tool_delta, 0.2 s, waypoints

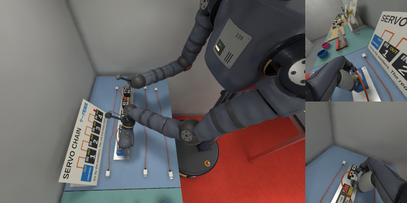R -156 708 615, -40 92 -2, -3 1 100, 6, tips 15 33 124, 15 62 126, 7 45 64, -10 42 57, -22 42 52. L -159 771 259, -31 95 -2, -8 0 100, 4, tips 16 -34 124, 16 -61 126, 7 -45 63, -10 -43 56, -22 -42 51. Base. Camera 1560, 2 81 59, 100 -2 0

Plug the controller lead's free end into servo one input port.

R500500500500500500494t501507498i501492498m500500500r500501499l501499500 L499502502499500500496t503470487i505532484m500500500r501500501l501500500 B500500500
